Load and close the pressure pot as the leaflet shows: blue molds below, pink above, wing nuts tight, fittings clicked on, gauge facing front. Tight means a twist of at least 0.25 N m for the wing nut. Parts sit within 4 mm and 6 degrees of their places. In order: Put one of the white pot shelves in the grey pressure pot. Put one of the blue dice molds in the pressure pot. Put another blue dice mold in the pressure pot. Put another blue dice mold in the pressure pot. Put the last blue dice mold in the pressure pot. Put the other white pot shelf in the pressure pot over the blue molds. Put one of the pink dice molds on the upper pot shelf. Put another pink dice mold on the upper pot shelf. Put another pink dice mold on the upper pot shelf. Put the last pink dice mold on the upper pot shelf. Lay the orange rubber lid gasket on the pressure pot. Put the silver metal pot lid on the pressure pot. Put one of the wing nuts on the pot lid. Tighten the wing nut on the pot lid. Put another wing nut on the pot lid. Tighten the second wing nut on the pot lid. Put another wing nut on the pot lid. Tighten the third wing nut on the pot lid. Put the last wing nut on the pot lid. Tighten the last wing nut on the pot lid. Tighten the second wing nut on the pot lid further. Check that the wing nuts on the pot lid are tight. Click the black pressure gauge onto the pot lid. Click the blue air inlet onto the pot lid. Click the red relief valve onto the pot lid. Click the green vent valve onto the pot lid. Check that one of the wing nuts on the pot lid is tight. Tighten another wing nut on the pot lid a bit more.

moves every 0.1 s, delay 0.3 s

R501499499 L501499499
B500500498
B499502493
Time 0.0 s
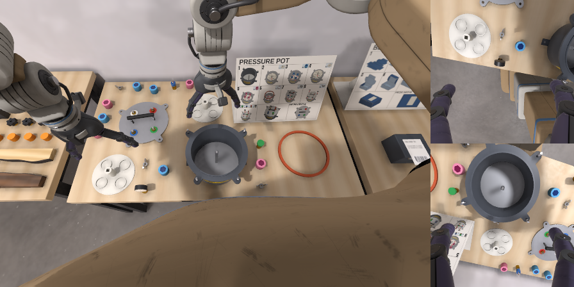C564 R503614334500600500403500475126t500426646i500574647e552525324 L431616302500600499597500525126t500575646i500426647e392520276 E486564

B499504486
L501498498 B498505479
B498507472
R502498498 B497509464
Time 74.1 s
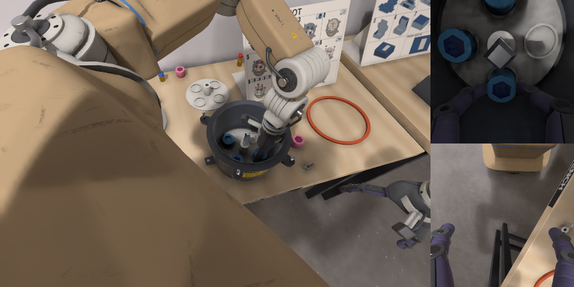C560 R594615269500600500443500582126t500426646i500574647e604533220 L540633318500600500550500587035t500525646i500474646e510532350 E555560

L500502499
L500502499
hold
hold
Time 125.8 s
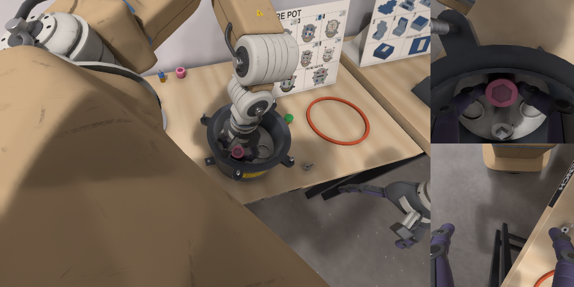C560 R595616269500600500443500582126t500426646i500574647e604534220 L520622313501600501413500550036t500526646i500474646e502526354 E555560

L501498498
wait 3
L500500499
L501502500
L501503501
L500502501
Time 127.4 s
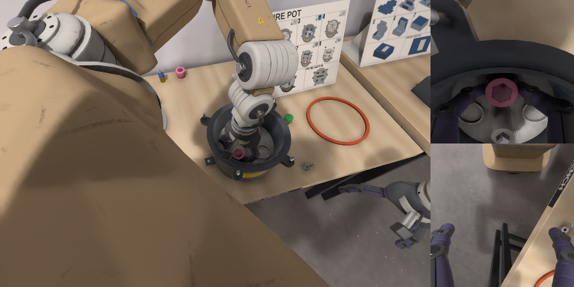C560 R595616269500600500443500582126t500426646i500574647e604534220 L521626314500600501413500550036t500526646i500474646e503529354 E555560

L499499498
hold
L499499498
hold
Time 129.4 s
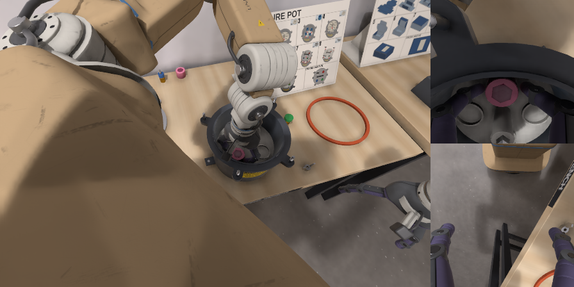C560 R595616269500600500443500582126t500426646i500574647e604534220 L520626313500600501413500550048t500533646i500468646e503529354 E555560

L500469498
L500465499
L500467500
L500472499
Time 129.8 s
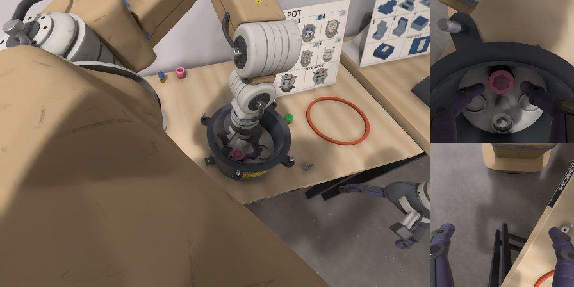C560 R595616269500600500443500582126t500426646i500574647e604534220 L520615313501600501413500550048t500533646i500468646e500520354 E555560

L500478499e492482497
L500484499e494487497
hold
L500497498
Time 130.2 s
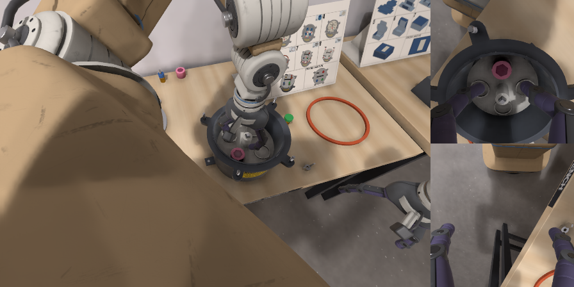C560 R595616269500600500443500582126t500426646i500574647e604534220 L521603314501600502413500550048t500533646i500468646e495510353 E555560

L500498499
hold
L499499500t500504500i500495500
L497498504
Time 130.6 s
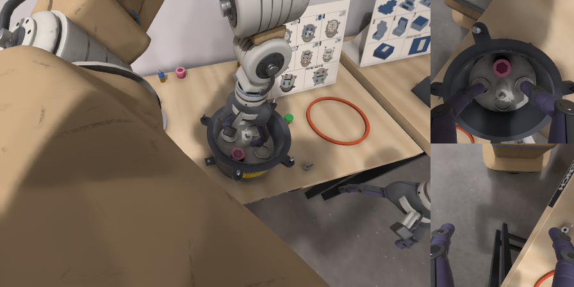C560 R595616269500600500443500582126t500426646i500574647e604534220 L521601313501600501413500550048t500533646i500468646e495508353 E555560

L495498509500499500500
L493498517500498500500
L490498525500497500500
L487498532501497500500e464499510
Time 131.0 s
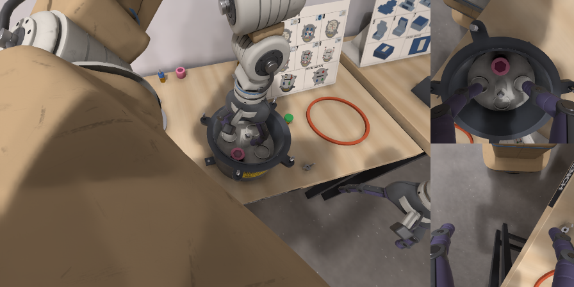C560 R595616269500600500443500582126t500426646i500574647e604534220 L520601316501600501413500549056t500536646i500464646e492509355 E555560

L484497538501496500500e459499509
L484496540500496500500e458506509
L483497543500496500500
L483498544501495500500
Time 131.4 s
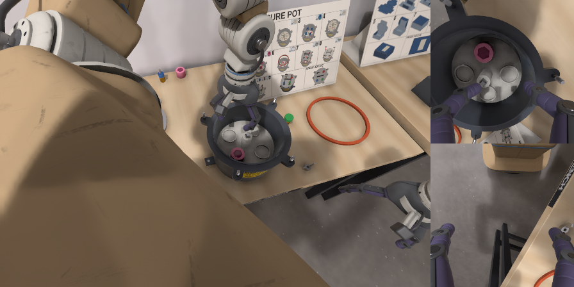C560 R595616269500600500443500582126t500426646i500574647e605534220 L515600327501600501411500546057t500537646i500464646e481509358 E555560

L483498545501495501500
L483500544502495501500
L482503542503495500500
L481506541503495500500
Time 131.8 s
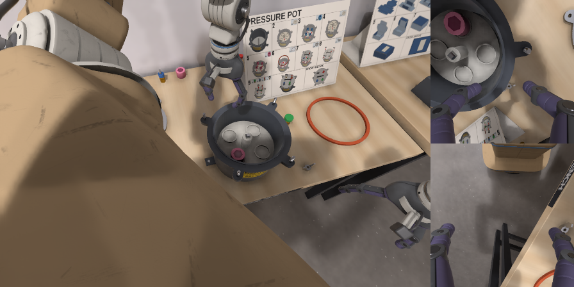C560 R595616269500600500443500582126t500426646i500574647e605534219 L508600349501600500408501539057t500537646i500463646e458515362 E555560

L480508541503495500500
L480511540504495500500e487509499
L478514538505495500500
L478515538506494500500
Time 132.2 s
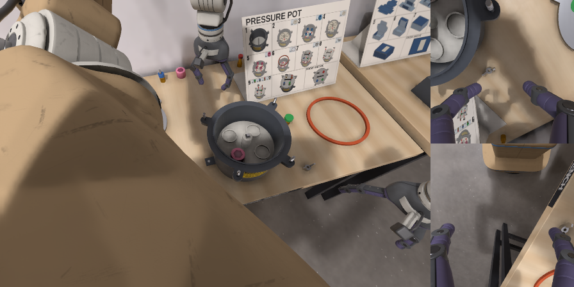C560 R595616269500600500443500582126t500426646i500574647e605534219 L500603367501600502405500532057t500537646i500463646e448522362 E555560

L478515537505494500500
L478515537505495500500
L478515537505495500500
L478516537505494499500
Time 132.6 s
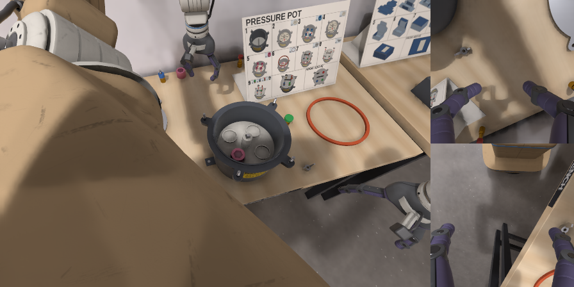C560 R595616269500600500443500582126t500426646i500574647e605535219 L490610384501600507403499524057t500537646i500463646e443527361 E555560

L478516538505494499500e501512502
L477514539504495500500e506511503
L477513538503495500500e511509505
L478512538503495499500e516509506
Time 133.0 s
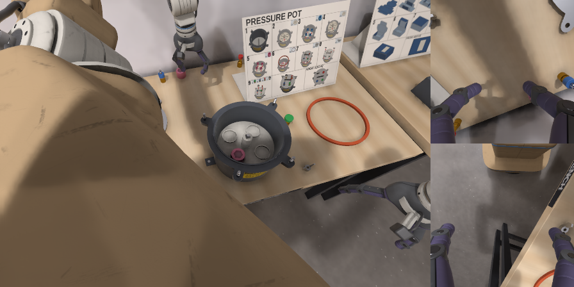C560 R595616269500600500443500582126t500426646i500574647e605535219 L482617399501599511401499517057t500537646i500463646e441530361 E555560

L480511535502496499500
L483510530502497500500
L487508523502497500500
L491504516
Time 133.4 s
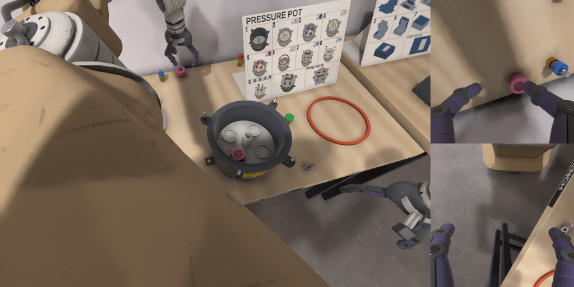C560 R595615269500600500443500582126t500426646i500574647e605534219 L472623415501599513400500510057t500537646i500463646e444533362 E555560

L494502510501499500500
L498500504501499500500
L499499500
hold
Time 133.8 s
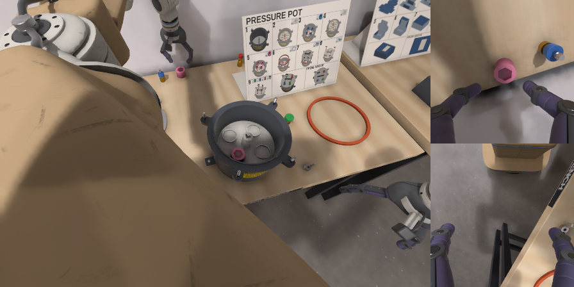C560 R595615269500600500443500582126t500426646i500574647e605534219 L466627425501599514400500506057t500537646i500463646e455538364 E555560

hold
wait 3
L501497496
hold
hold
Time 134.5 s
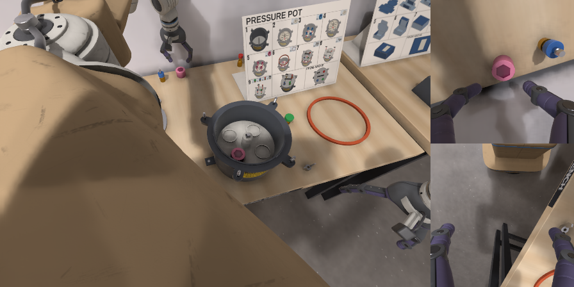C560 R595615269500600500443500582126t500426646i500574647e605534219 L466627426501599515400500506057t500537646i500463646e456538364 E555560

hold
L498503497
L498509497
L498514497
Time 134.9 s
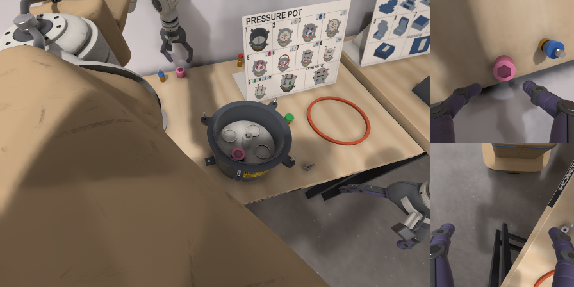C560 R595615269500600500443500582126t500426646i500574647e605534219 L466627426501599515400500506057t500537646i500463646e456538364 E555560

L498517497
L498519497
L498519497
L499514498
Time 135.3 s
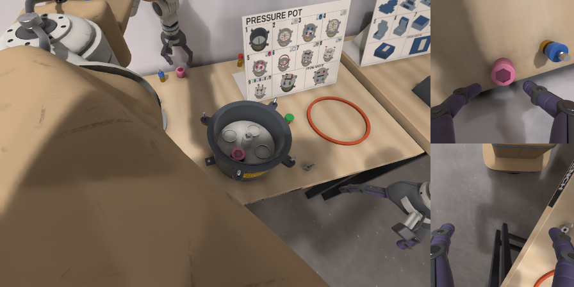C560 R595615269500600500443500582126t500426646i500574647e605534219 L466632426501599515400500506057t500537646i500463646e457542364 E555560

L499510498
hold
L500500497
hold
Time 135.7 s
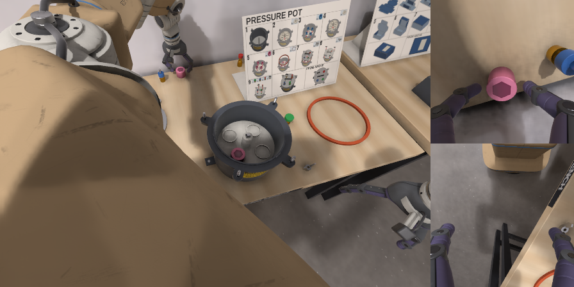C560 R595615269500600500443500582126t500426646i500574647e605534219 L465640426501599515400500506057t500537646i500463646e460547364 E555560

hold
Lt500495500i500505500
hold
Lt500495500
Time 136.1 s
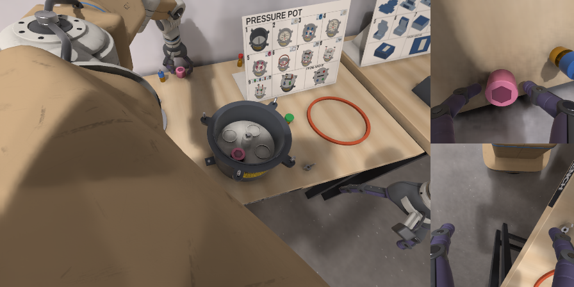C560 R595615269500600500443500582126t500426646i500574647e605534219 L465641426501599515400500506057t500537646i500463646e460548364 E555560

Lt500495500i500505500
Lt500495500i500505500
Lt500495500
Lt500495500i500505500
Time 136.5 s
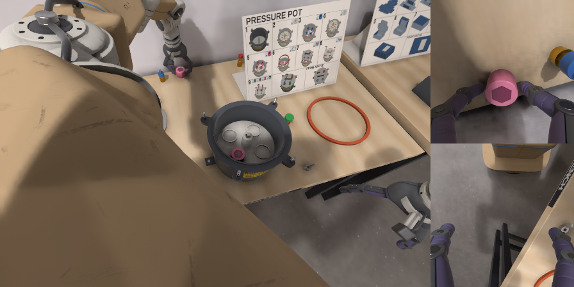C560 R595615269500600500443500582126t500426646i500574647e605534219 L465641426501599515400500506046t500531646i500468646e460548364 E555560

Lt500499500i500501500
Lt500495498i500508498
Lt500490497i500515496
Lt500487496i500520494
hold
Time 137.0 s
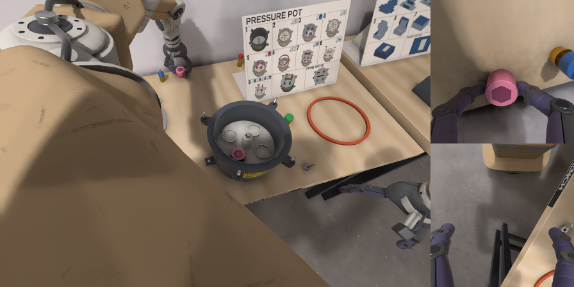C560 R595615269500600500443500582126t500426646i500574647e605534219 L465641426501599515400500506039t500527646i500472646e460548364 E555560

Lt500487496i500520494
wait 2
L499491498
L500484497
L501477494
L504473490
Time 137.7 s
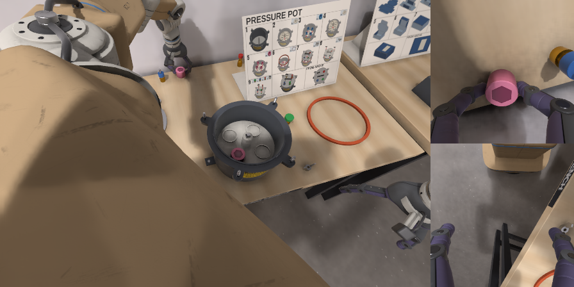C560 R595616269500600500443500582126t500426646i500574647e605534219 L465641426501599515400500506036t500526646i500473646e459547364 E555560

L510470483500501500500
L515469475
L520471468499502500500
L523475465499503500500
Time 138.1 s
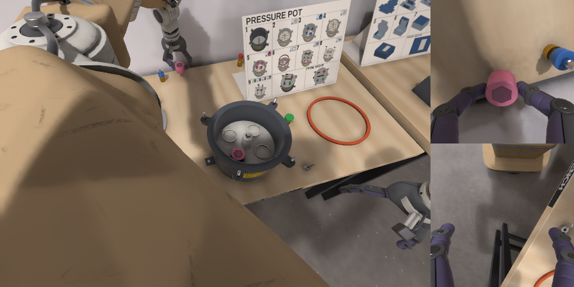C560 R595615269500600500443500582126t500426646i500574647e605534219 L466632424501599515400500506036t500526646i500473646e451539363 E555560

L526477465499504500500
L527477465499504500500
L527478463499505500500
L527479462499506499500
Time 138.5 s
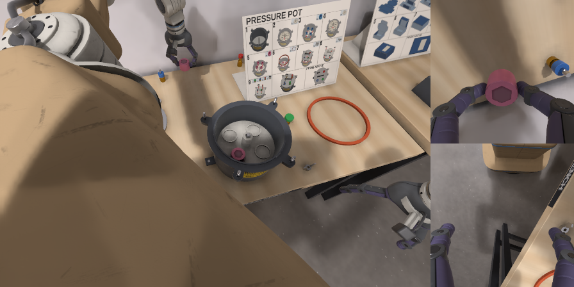C560 R595615269500600500443500582126t500426646i500574647e605534219 L476620411501599516400500510036t500526646i500473646e441534361 E555560

L526480462498506499500
L526481462498506499500e509490502
L527480462499506499500e512485503
L526479462499506499500e515482503
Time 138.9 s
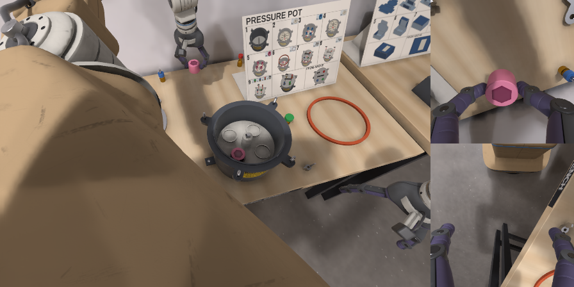C560 R595616269500600500443500582126t500426646i500574647e605534219 L487611396503599516402501518036t500526646i500473646e440533361 E555560

L526480461498506499500e518480503
L527482461499506500500e522478503
L528486461499506500500e527476502
L529490461499506500500e531474500
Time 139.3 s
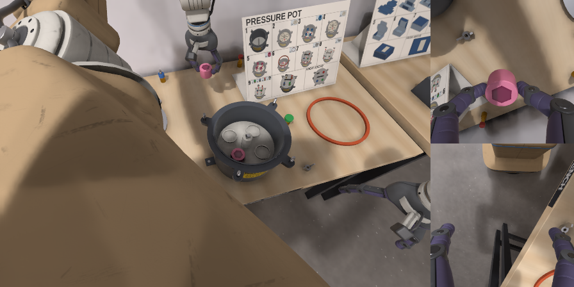C560 R595616269500600500443500582126t500426646i500574647e605535219 L499604380506599515404502527036t500526646i500474646e445526362 E555560

L530493462499506500500e536475499
L530495463499506501500
L531498463499507501500
L532502464499507501500
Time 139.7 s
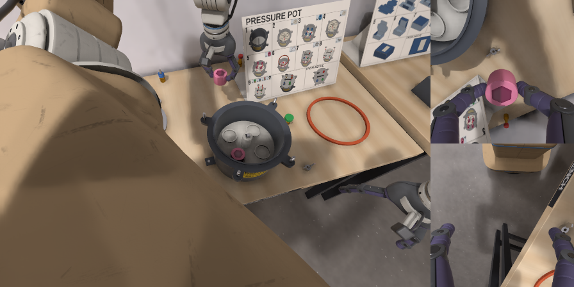C560 R595616269500600500443500582126t500426646i500574647e605534219 L511598365508599515406502535036t500526646i500474646e457515362 E555560

L530505465499506500500
L528508466499505500500e543496490
L524515471500505500500
L519522477500504500500
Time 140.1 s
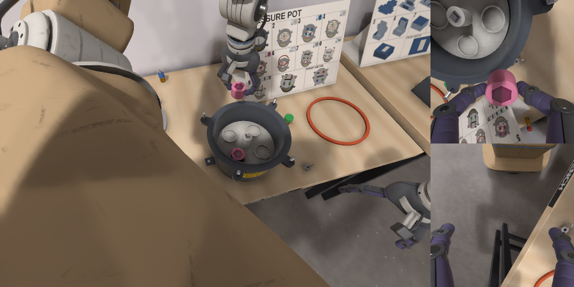C560 R595616269500600500443500582126t500426646i500574647e605534220 L524599350507599514410500544036t500526646i500474646e477511360 E555560

L512527485
L506529491
L502528495500501500500
L500525497
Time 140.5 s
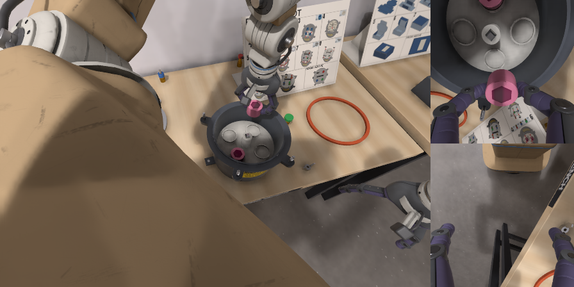C560 R594616269500600500443500582126t500426646i500574647e604534220 L534607339507599514413500550036t500526646i500474646e492514357 E555560

L499519499
L499513499
L499506498
hold
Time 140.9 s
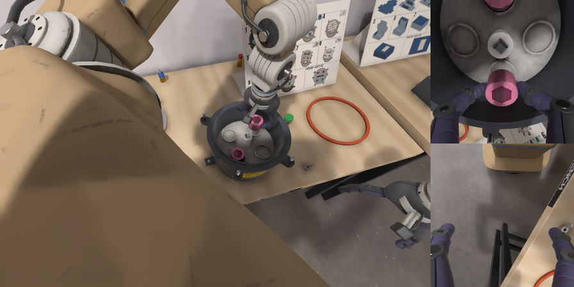C560 R594616269500600500443500582126t500426646i500574647e604534220 L535619338507599514414499550036t500526646i500474646e496522357 E555560

hold
hold
hold
hold
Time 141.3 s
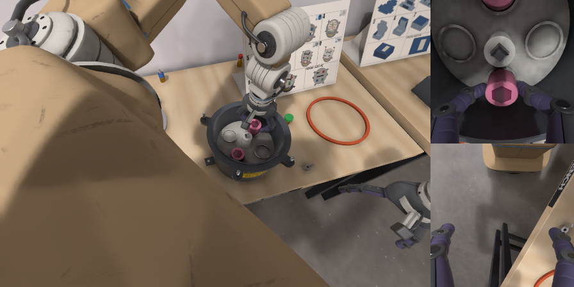C560 R594616269500600500443500582126t500426646i500574647e604534220 L535622337508599513414500550036t500526646i500474646e496523357 E555560

L500498500
hold
hold
L499499499
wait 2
L500500499
L500502500
L500502499
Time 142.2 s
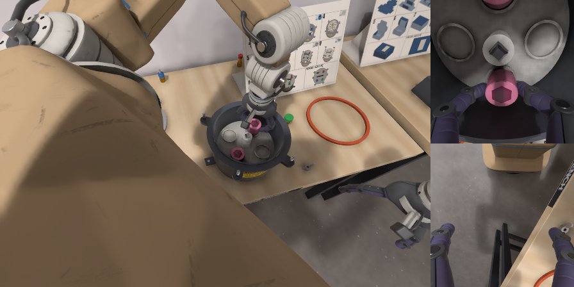C560 R594616269500600500443500582126t500426646i500574647e604534220 L535622338508599513414500550036t500526646i500474646e496523357 E555560

L500503499
L500503499
L500503499
hold
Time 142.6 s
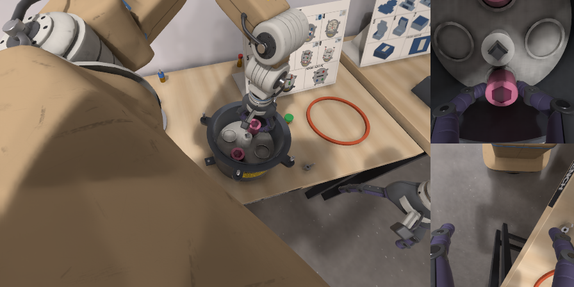C560 R594616269500600500443500582126t500426646i500574647e604534220 L535623338507599513414500550036t500526646i500474646e496524357 E555560

hold
hold
L499499499t500493499i500510498
Lt500499500i500501500
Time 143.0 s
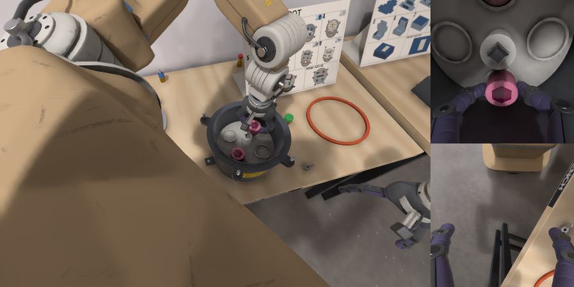C560 R594616269500600500443500582126t500426646i500574647e604534220 L535625338507599513414500550036t500526646i500474646e496525357 E555560

Lt500502500i500498500
Lt500504500i500496500
Lt500504500i500496500
hold
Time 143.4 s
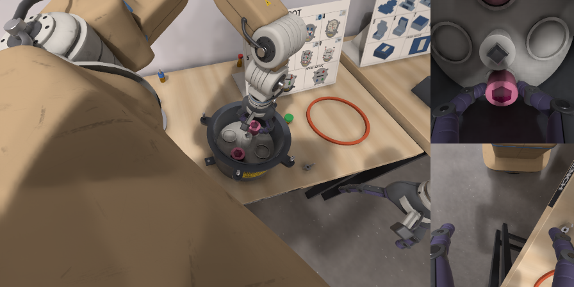C560 R594616269500600500443500582126t500426646i500574647e604534220 L535625338508599513414500550039t500527646i500472647e496526357 E555560

Lt500503500
L500498498
Li500499500
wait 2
L499493499
L499486499
